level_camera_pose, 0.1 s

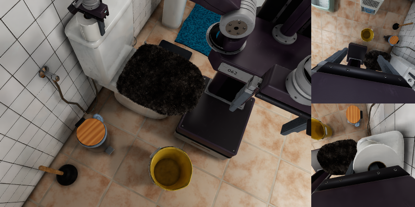R -199 766 651, 0 100 0, -90 0 44, 32. L 259 449 160, 0 100 0, -90 0 45, 110. Camera 1566, 6 92 38, 100 -6 0
R450691413500600500410500544032 L565612290500600500410500545110

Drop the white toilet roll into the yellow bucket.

R449692411500600500410500544029
